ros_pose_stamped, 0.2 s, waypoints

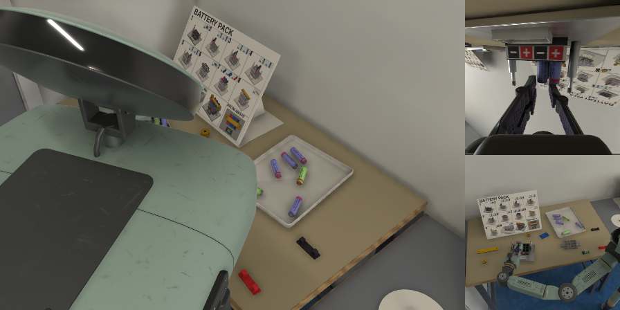R 727 313 90, 49 -87 -8, 87 50 -2, 23. Base. Camera -229 -298 925, 70 25 -67, 33 -94 0
pose: {position: {x: 0.7266, y: 0.3129, z: 0.0904}, orientation: {x: 0.362, y: 0.639, z: -0.348, w: 0.583}}
gripper: {position: 0.0228}
base: {forward: 0.0000, left: 0.0000, turn_left: 0.000}

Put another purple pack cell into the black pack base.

pose: {position: {x: 0.7269, y: 0.3119, z: 0.1004}, orientation: {x: 0.364, y: 0.641, z: -0.346, w: 0.581}}
